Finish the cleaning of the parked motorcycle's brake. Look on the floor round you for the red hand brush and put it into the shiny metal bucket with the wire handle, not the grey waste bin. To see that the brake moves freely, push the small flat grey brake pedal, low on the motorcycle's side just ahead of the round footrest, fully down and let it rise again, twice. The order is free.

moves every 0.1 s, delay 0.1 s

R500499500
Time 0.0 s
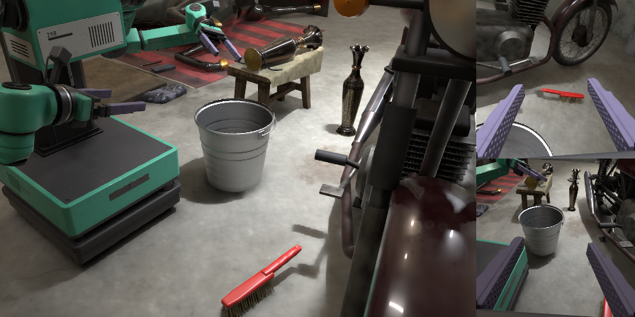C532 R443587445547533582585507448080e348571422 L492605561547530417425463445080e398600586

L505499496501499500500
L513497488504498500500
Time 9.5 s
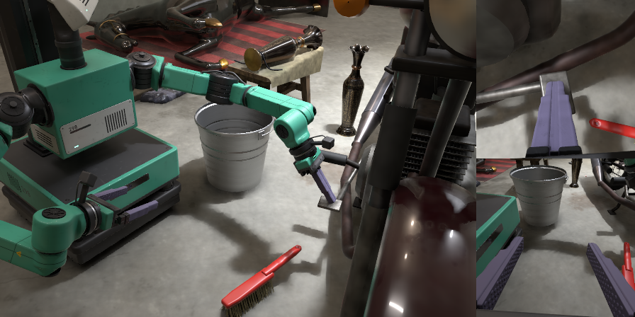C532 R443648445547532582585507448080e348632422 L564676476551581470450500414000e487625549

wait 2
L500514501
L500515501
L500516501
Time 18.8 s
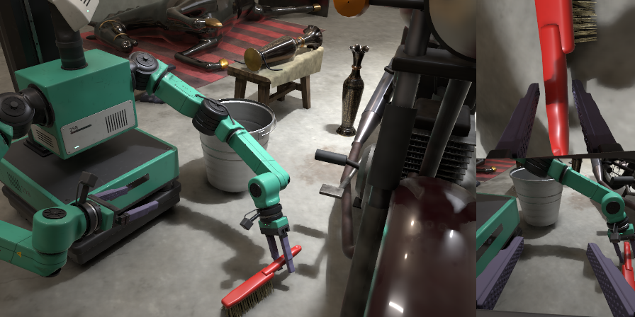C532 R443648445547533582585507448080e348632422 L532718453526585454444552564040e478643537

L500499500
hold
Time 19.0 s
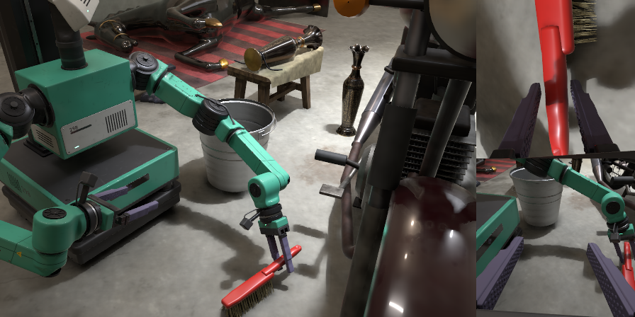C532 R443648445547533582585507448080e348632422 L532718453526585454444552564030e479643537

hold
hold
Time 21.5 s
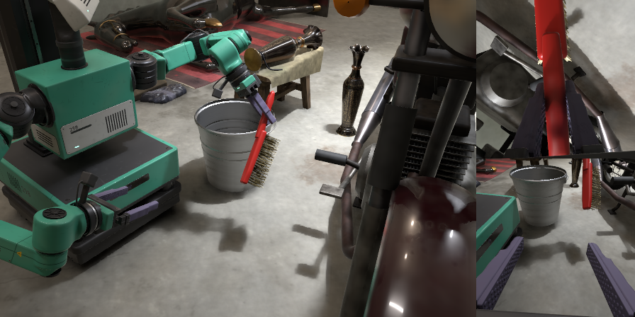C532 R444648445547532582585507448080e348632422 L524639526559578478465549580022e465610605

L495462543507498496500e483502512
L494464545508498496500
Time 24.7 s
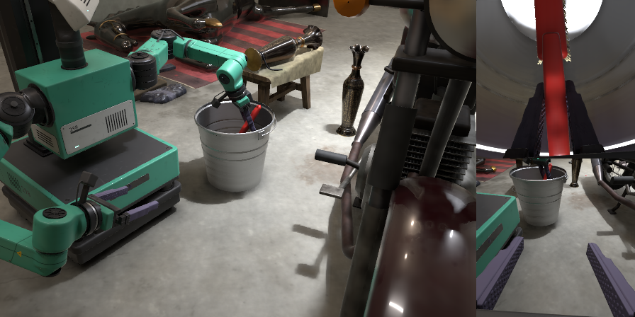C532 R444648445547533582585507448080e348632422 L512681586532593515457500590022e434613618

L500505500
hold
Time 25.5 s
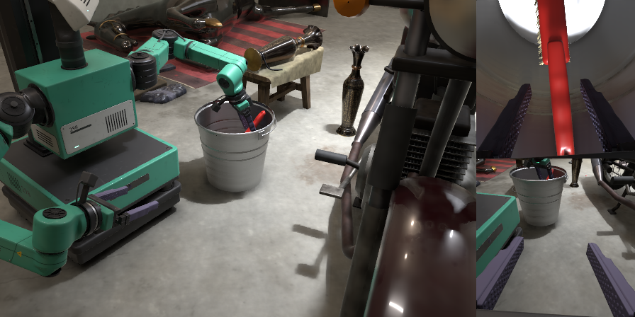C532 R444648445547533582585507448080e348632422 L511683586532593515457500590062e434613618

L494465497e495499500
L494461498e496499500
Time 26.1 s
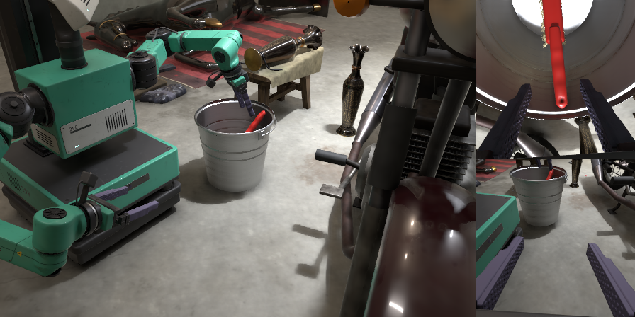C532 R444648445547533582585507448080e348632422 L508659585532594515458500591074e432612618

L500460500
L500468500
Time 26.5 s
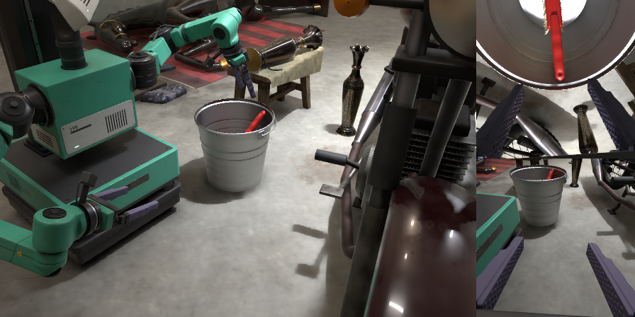C532 R443648445547533582585507448080e348632422 L508642584532594514458501591080e436611618

L500496501
hold
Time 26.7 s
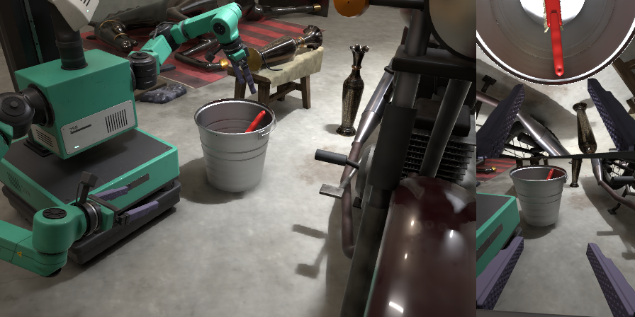C532 R443648445547533582585507448080e348632422 L508640584532594515458500591080e436608618

hold
hold
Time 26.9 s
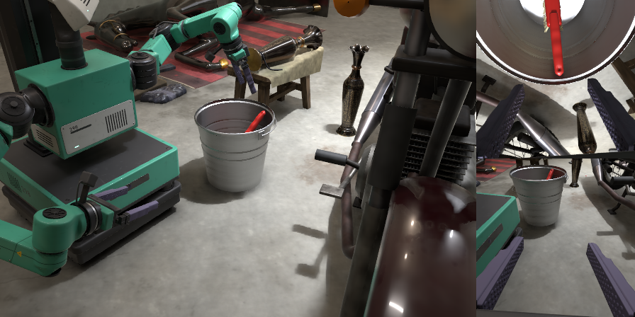C532 R444648445547533582585507448080e348632422 L508640585532594515458500591080e436608618

hold
hold
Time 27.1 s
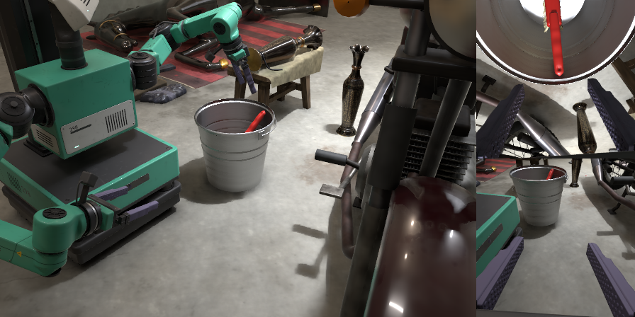C532 R444648445547533582585507448080e348632422 L508640585532594515458500591080e436608618

hold
hold
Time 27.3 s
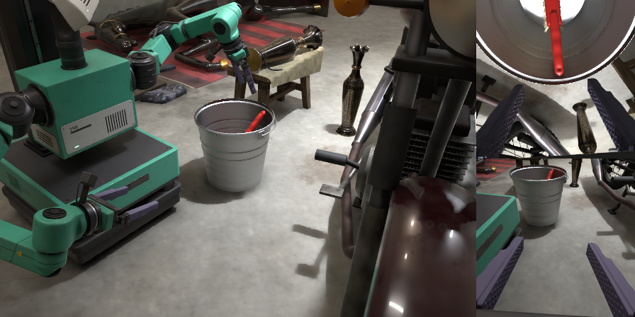C532 R444648445547533582585507448080e348632422 L508640585532594515458500591080e436608618

hold
hold
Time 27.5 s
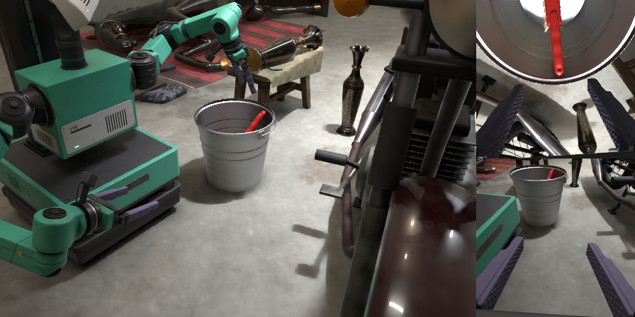C532 R444648445547533582585507448080e348632422 L508640585532594515458500591080e436608618

done
